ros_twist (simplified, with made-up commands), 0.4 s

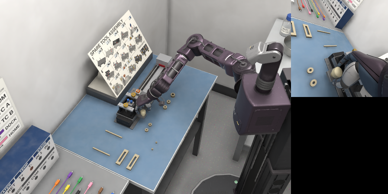R 512 -255 935, 0 0 -100, 100 2 0, 23, tips 8 14 104, 15 63 105, 6 37 55, -9 36 47, -18 35 43. Base. Camera 531 916 2391, -2 -66 -75, -100 5 -2

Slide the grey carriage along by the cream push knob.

twist: {linear: {x: 0.000, y: 0.000, z: -0.001}, angular: {x: 0.00, y: 0.00, z: 0.04}}
gripper: {position: 0.025}
thumb: {thumb_x: 0.002, thumb_y: 0.003, thumb_z: 0.000}
index: {index_x: -0.003, index_y: -0.003, index_z: 0.000}
middle: {middle_x: 0.000, middle_y: 0.000, middle_z: 0.009}
ring: {ring_x: 0.000, ring_y: -0.004, ring_z: 0.011}
little: {little_x: 0.002, little_y: -0.001, little_z: 0.009}
cmd_vel: {linear: {x: 0.000, y: 0.000}, angular: {z: 0.000}}
